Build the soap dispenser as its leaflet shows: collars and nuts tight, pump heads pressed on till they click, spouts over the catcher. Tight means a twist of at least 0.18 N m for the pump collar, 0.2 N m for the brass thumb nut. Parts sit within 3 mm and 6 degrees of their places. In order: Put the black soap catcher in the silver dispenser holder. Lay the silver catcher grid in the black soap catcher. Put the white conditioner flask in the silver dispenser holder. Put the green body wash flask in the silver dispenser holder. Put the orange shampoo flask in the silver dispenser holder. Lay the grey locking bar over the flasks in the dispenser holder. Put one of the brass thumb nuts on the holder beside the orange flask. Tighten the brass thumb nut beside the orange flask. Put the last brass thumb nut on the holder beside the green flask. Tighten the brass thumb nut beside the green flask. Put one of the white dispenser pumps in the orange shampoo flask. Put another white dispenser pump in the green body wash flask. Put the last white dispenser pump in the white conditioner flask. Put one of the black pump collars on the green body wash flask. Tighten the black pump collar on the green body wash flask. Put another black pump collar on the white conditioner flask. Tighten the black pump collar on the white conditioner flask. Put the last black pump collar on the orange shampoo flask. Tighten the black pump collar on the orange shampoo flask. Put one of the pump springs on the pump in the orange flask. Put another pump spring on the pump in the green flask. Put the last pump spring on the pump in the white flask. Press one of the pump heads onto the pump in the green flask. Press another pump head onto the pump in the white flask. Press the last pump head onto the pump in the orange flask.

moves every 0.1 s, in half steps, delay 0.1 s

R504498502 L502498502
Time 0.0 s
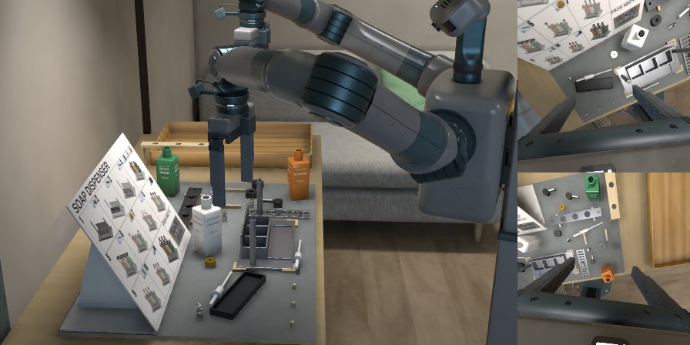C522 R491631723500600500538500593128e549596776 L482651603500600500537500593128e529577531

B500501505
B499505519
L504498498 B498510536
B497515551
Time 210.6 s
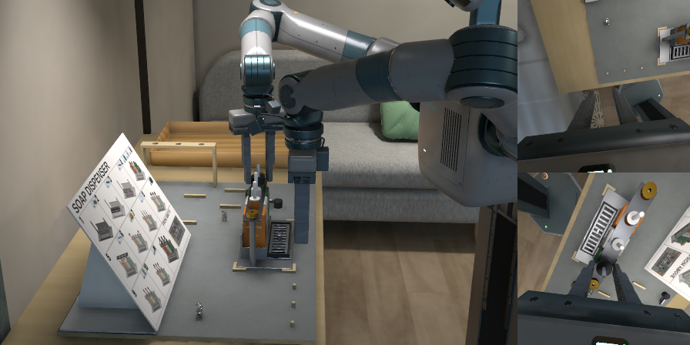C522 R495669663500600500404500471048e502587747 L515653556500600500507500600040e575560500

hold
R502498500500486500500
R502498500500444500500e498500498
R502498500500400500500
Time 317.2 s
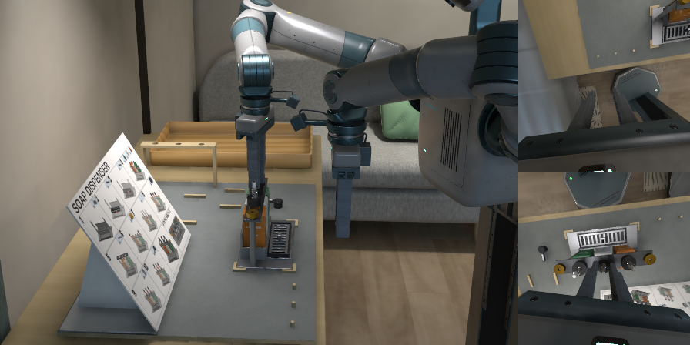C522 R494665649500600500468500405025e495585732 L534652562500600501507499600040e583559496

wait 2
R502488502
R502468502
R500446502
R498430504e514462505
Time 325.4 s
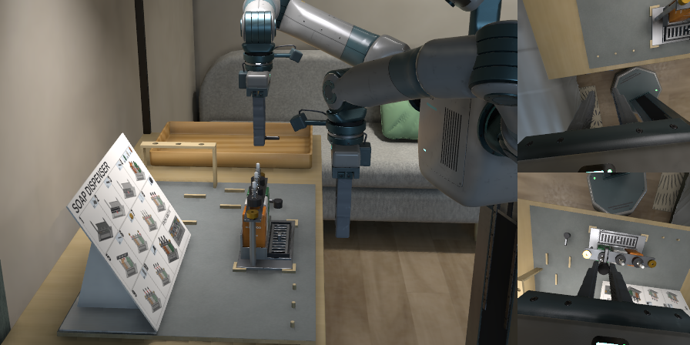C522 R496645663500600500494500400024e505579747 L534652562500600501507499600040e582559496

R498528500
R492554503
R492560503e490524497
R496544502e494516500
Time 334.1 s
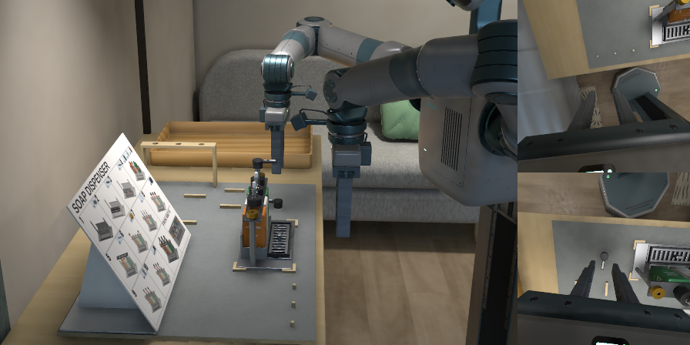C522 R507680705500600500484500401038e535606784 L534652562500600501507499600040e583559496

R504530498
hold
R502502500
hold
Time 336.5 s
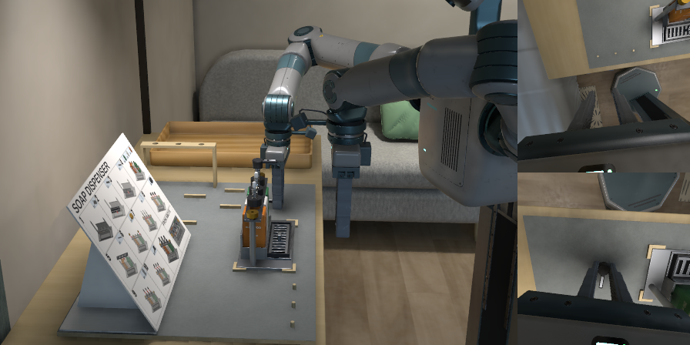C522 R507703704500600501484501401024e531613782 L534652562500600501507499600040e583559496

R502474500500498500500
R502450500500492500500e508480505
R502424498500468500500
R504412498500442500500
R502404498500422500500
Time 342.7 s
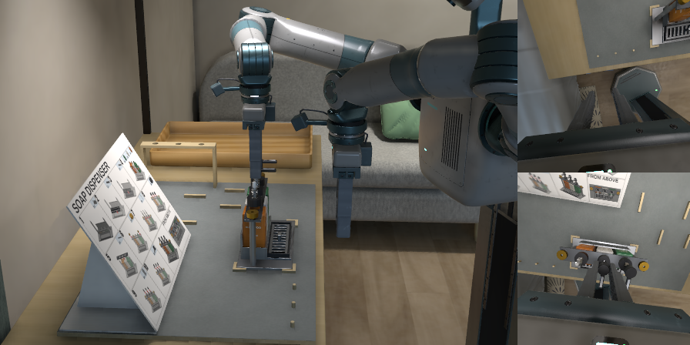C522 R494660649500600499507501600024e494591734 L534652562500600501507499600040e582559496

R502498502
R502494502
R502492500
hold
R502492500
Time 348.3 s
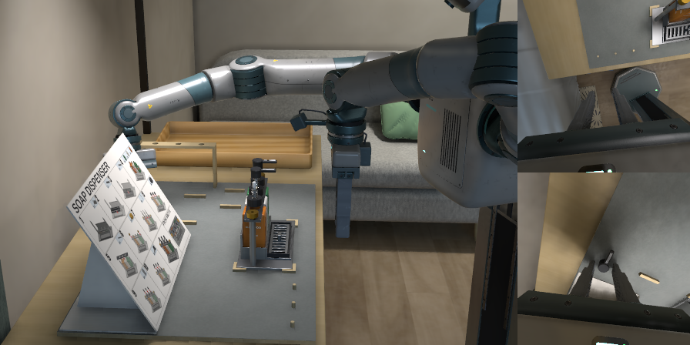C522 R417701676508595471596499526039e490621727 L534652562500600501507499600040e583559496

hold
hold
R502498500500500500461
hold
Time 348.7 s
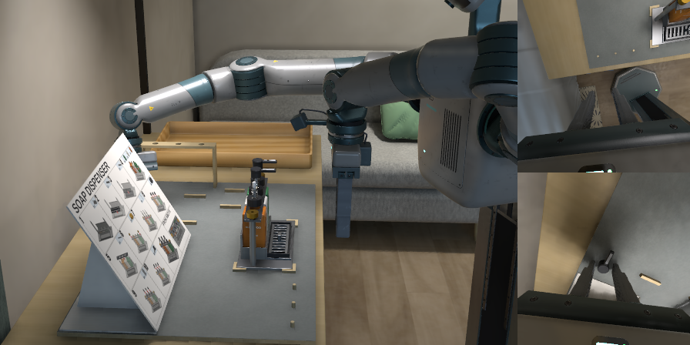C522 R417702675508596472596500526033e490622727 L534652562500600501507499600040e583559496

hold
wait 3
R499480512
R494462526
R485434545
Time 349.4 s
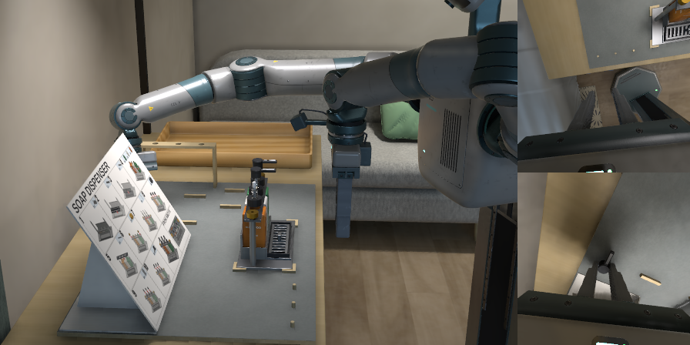C522 R417702676508596472596500526024e490622727 L534652562500600501507499600040e583559496

R486414553500504500500
R503402540500516500500
R529400518500528500500e524442562
R561412484500540500500e536444584
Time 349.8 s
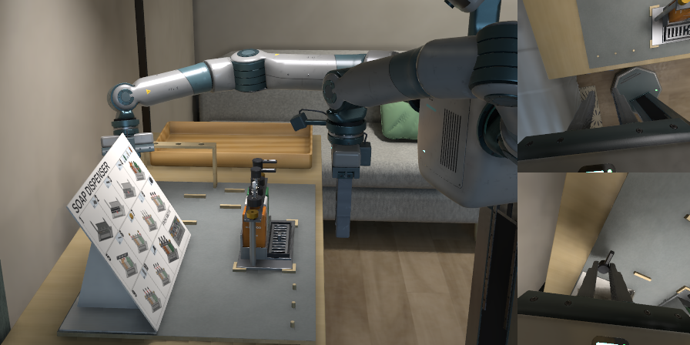C522 R415690683507596471597500524024e491616731 L534652562500600501507499600040e583559496

R583426460500548500500e542448585
R600440441500554498500e544458577
R604444435498556498500e538458561
R605444430498558498500
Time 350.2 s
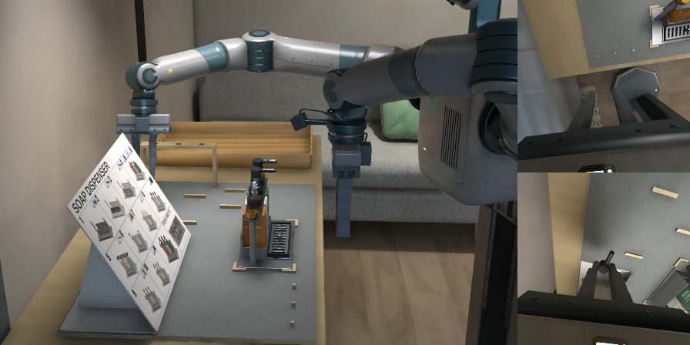C522 R426677679499596471600501499024e498607745 L534652562500600501507499600040e582558496

R606444432498558498500
R608444432498558498500
R608444432498558498500
R608444432500558498500
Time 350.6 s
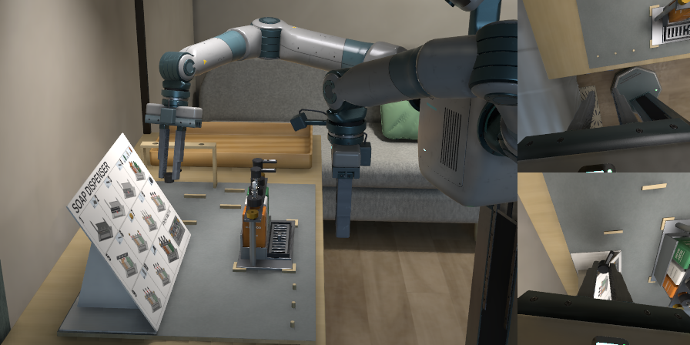C522 R445667667488596473593501463024e504598754 L534652562500600501507499600040e583559496

R606446434500558498500
R606446434500558498500
R606446434500558498500e487440459
R606444436500558498500
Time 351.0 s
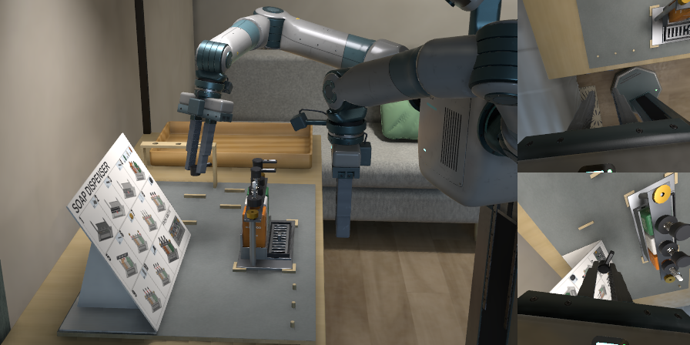C522 R460660657481596477578501438024e504593752 L534652562500600501507499600040e583559496

R606442436500558500500
R608442436500558500500
R608442434500558500500
R606448436500558498500
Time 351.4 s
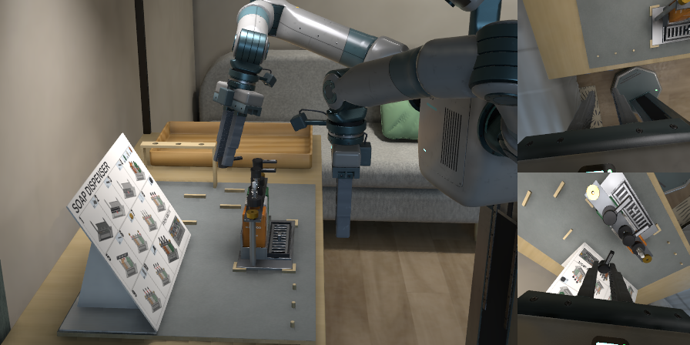C522 R479649646474595485551501414024e500578738 L534652562500600501507499600040e583559496

R598454441500554498500e488420393
R579474452500544498500
R558492468500532500500
R535504483
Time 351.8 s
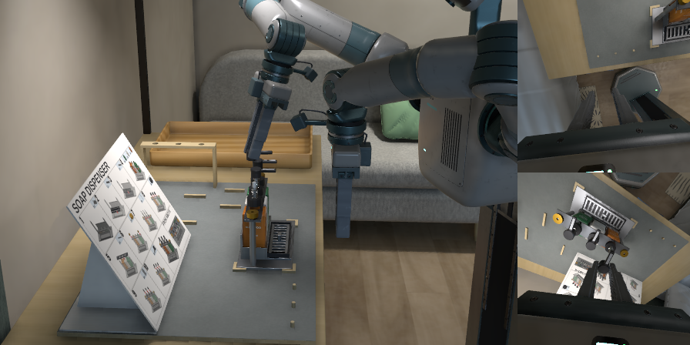C522 R494643636471596493524501403024e499567723 L534652562500600501507499600040e582559496

hold
hold
hold
hold
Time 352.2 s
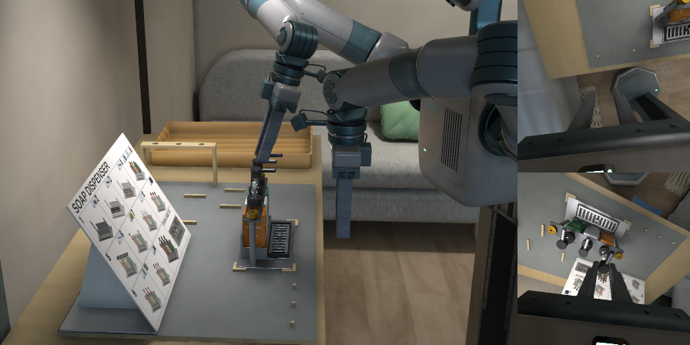C522 R497644635471596495519500402024e498566720 L534652562500600501507499600040e583559496

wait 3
R500500502
hold
hold
R502500502
hold
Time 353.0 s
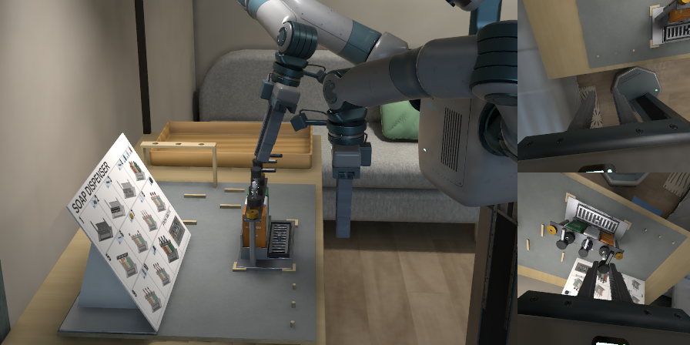C522 R496644635471596495519500402024e498566720 L534652562500600501507499600040e583559496

hold
R488528499
R474554496
R474560494
R484542495
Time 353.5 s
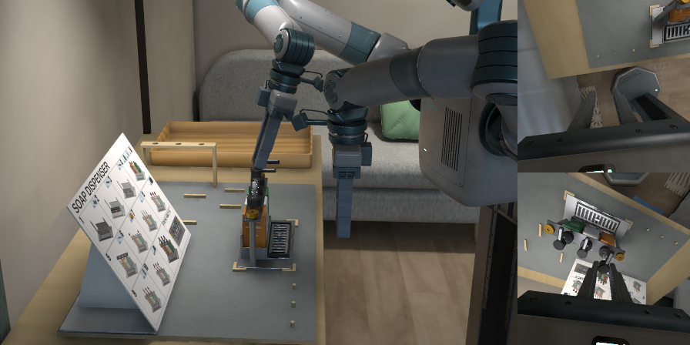C522 R493651634471596495519500402024e496571719 L534652562500600501507499600040e583559496

R496522498
R502512502
R502508502
R502506502
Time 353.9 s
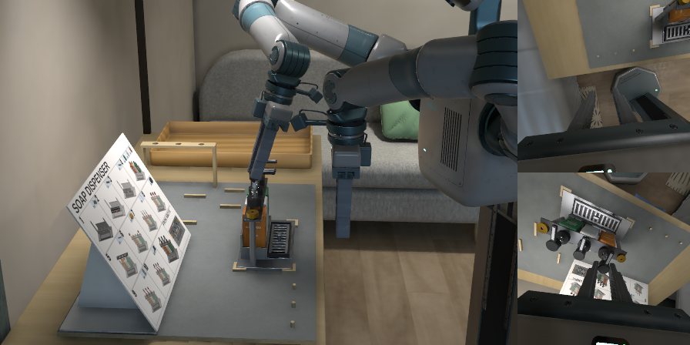C522 R493654634471596495519500402024e495573719 L534652562500600501507499600040e583559496

hold
hold
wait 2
R502500500
R502502500
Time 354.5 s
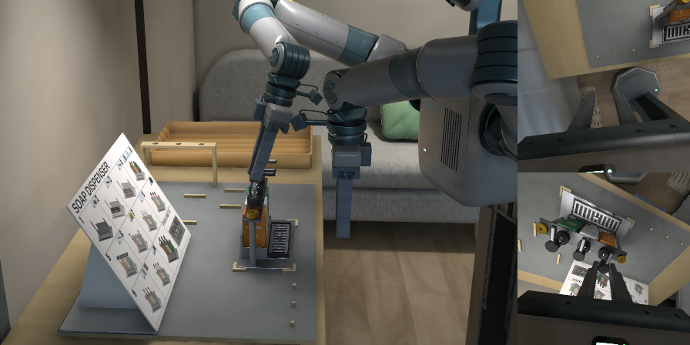C522 R493655634471596495519500402024e495573719 L534652562500600501507499600040e583559496

R500506500
R500508502
R502508502
R502508502
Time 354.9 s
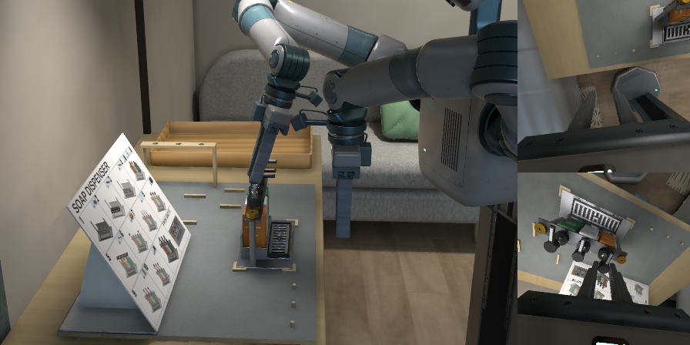C522 R492656634471596495519500402024e494574719 L534652562500600501507499600040e583559496

hold
hold
hold
R504508500
R504514500
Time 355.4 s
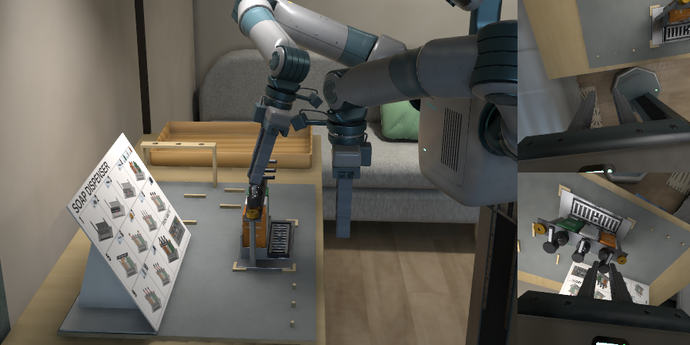C522 R492656634471595495519500402024e494575719 L534652562500600501507499600040e583559496

R504520500e496508496
R502522502
R502520502
hold
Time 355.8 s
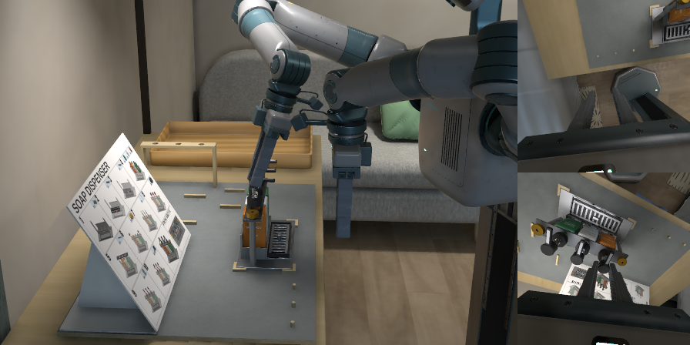C522 R492658634470595495519500402024e494575718 L534652562500600501507499600040e583559496

R504508500
R504502500
R504498500
R502496500
hold
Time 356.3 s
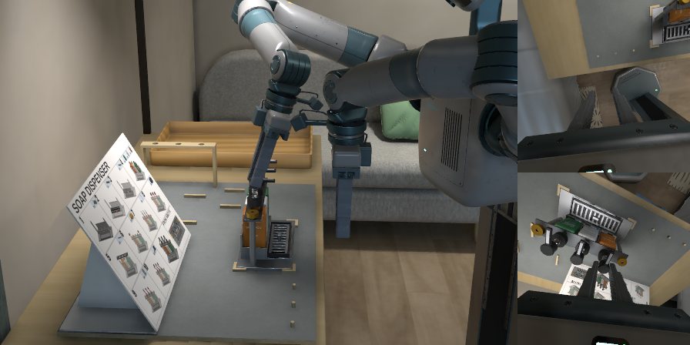C522 R492658634470595495519501402024e494575718 L534653562500600501507499600040e583559496

hold
R504496502
hold
hold
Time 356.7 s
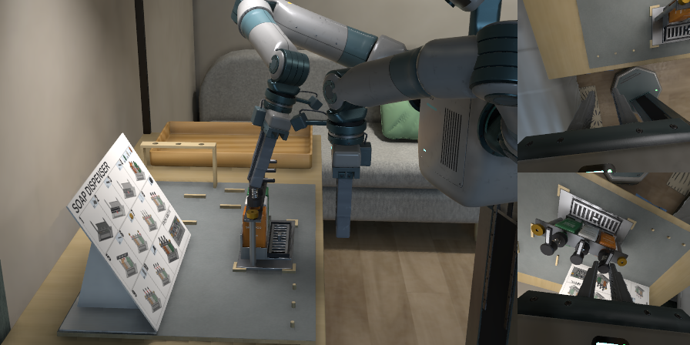C522 R493658634471596495519500402024e494575718 L534652562500600501507499600040e583559496

hold
R502496502500500500515
R502496502500500500512
hold
hold
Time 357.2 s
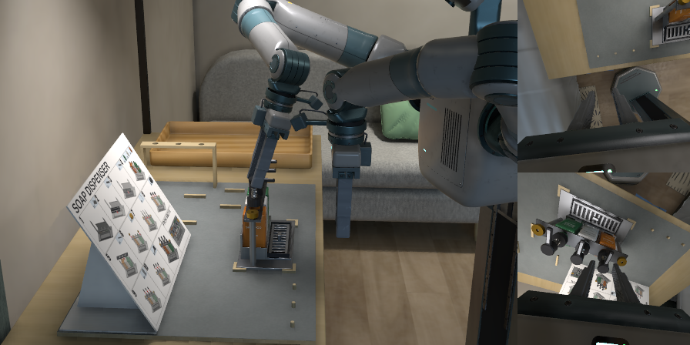C522 R493658634471596495519500402038e494575718 L534652562500600501507499600040e583559496

hold
hold
R502486500
R502464500
R500438504500500496504
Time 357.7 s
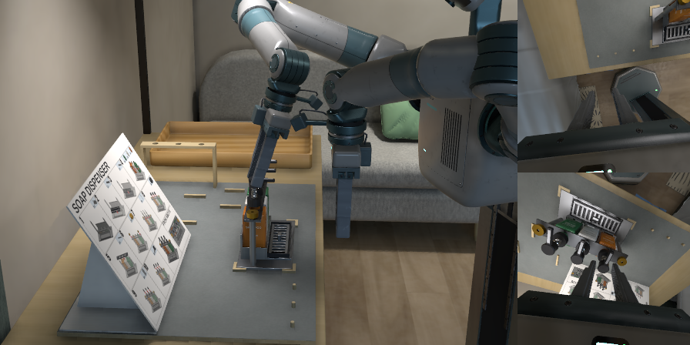C522 R492657634471596495519500402036e494575718 L534652562500600501507499600040e583559496

R501420512501500490500
R496406530503502482505
R488396553504500474500e532472556
R481392570506500470505
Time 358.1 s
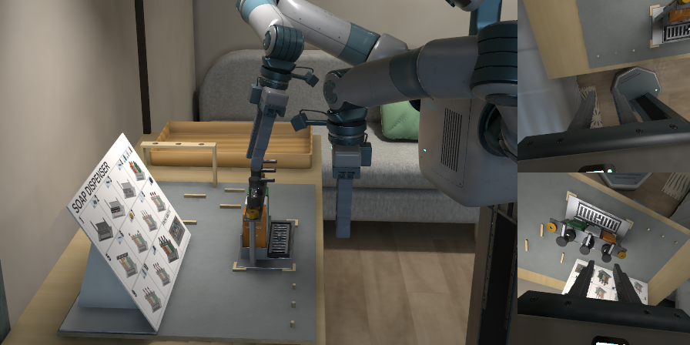C522 R492642638479598496518500402043e498569725 L534652562500600501507499600040e583559496

R478392580506500468500
R479402576504500470500
R484420561504500476500
R491446541503500484500
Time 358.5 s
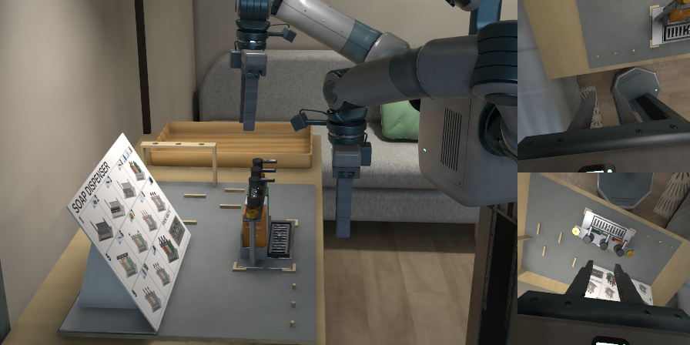C522 R488627648495600498519499402048e502567733 L534652562500600501507499600040e583559496

R496470522
R499488508502500496505
hold
R502498502502500500497
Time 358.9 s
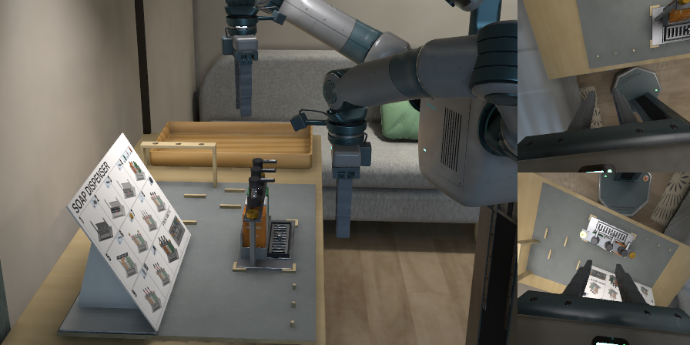C522 R487622652500600499519499402053e504567735 L534652562500600501507499600040e583559496

hold
hold
hold
hold
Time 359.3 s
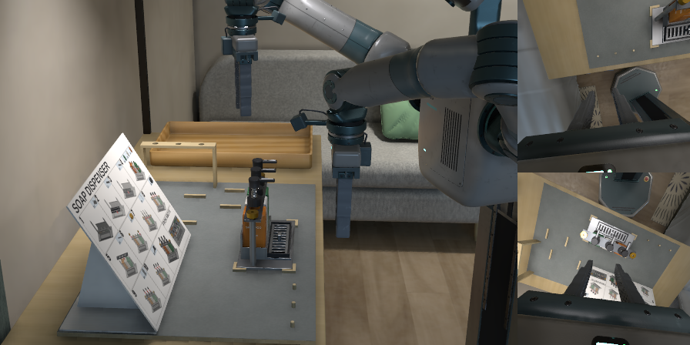C522 R487622652500600500519500402050e504567735 L534652562500600501507499600040e583559496

hold
hold
hold
hold
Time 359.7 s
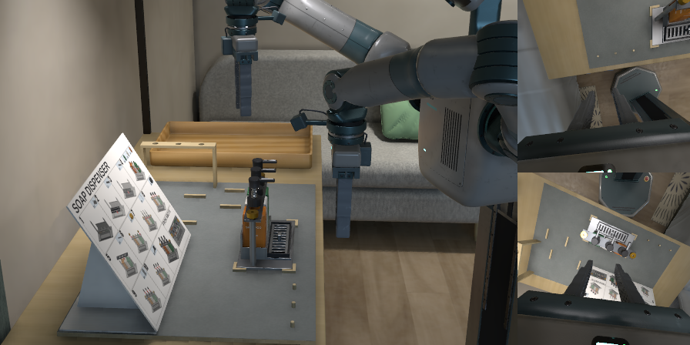C522 R487622652500600500519500402050e504567735 L534652562500600501507499600040e583559496

hold
hold
hold
hold
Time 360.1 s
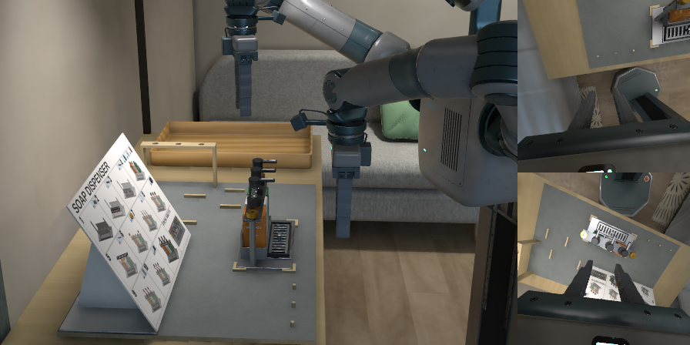C522 R487622652500600500519500402050e504567735 L534652562500600501507499600040e583559496

done
